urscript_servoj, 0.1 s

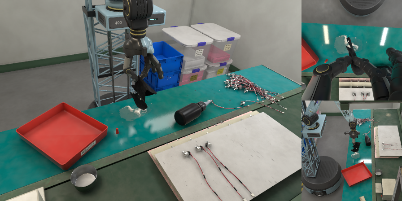R joints 26 28 14 129 -12 25 -92, 541 -112 181, 0 2 -100, 0 100 2, 0, tips 0 -11 176, 30 94 176, 0 10 178, -30 94 176. Torso joints 555. Camera 1224 -439 633, -69 40 -61, 46 88 6
servoj([0.4521, 0.4846, 0.2436, 2.2450, -0.2164, 0.4360, -1.6074])
rq_move(255)
set_thumb([0.000, -0.011, 0.176])
set_index([0.030, 0.094, 0.176])
set_middle([0.000, 0.010, 0.178])
set_ring([-0.030, 0.094, 0.176])
set_torso([0.555])

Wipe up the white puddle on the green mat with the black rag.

servoj([0.4595, 0.4796, 0.2487, 2.2405, -0.2113, 0.4502, -1.6137])
set_thumb([0.000, 0.016, 0.161])
set_middle([0.000, -0.032, 0.152])
